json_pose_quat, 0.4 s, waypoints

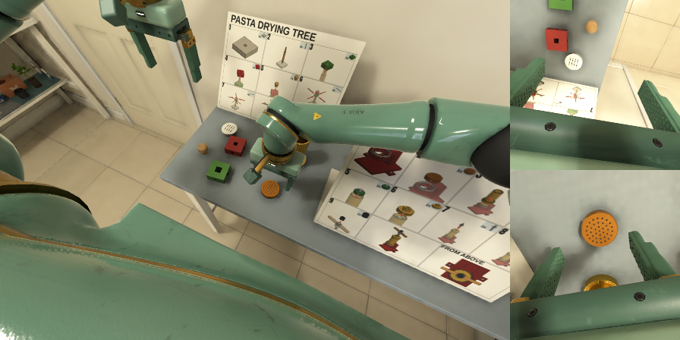R 373 88 84, 0 0 -100, 3 100 0, 76. L 426 360 292, 0 0 -100, 0 100 0, 110. Base. Camera 130 28 550, 46 21 -86, 42 -91 0
{"right": {"position": [0.373, 0.088, 0.084], "rotation": [0.002, -0.015, -1.000, 0.001], "gripper": 0.076}, "left": {"position": [0.426, 0.360, 0.292], "rotation": [0.001, 0.001, 1.000, 0.000], "gripper": 0.110}, "base": [0.000, 0.000, 0.000]}

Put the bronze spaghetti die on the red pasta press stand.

{"right": {"position": [0.379, 0.093, 0.019], "rotation": [-0.001, -0.016, -1.000, -0.001], "gripper": 0.075}, "left": {"position": [0.425, 0.361, 0.292]}}
